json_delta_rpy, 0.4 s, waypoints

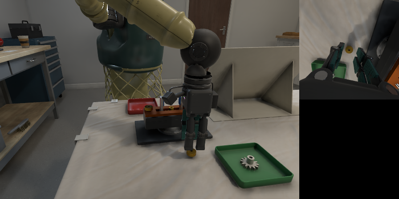R 830 -249 57, 0 0 -100, -86 50 0, 38. Base. Camera 1126 -552 334, -80 47 -37, 51 86 -1

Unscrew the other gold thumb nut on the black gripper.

{"arm": {"position": {"x": -9.6, "y": -6.9, "z": 51.2}, "rotation": {"roll": -0.1, "pitch": 0.2, "yaw": -26.4}}, "base": {"forward": 0.2, "left": 0.0, "turn_left": 0.0}}
